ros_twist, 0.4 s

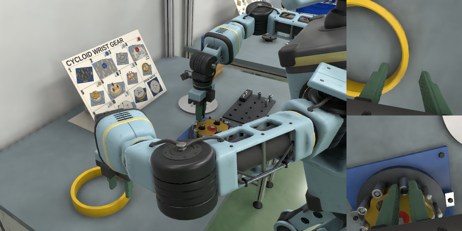R 451 -1 67, 0 0 -100, 0 -100 0, 15. L 459 431 67, 0 0 -100, -100 0 0, 47. Base. Camera 12 855 688, 46 -70 -54, -84 -54 0

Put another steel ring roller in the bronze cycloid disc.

right_twist: {linear: {x: -0.001, y: 0.000, z: -0.016}, angular: {x: 0.00, y: 0.00, z: 0.00}}
right_gripper: {position: 0.000}
left_twist: {linear: {x: 0.000, y: 0.000, z: 0.000}, angular: {x: 0.00, y: 0.00, z: 0.00}}
left_gripper: {position: 0.047}
cmd_vel: {linear: {x: 0.000, y: 0.000}, angular: {z: 0.000}}
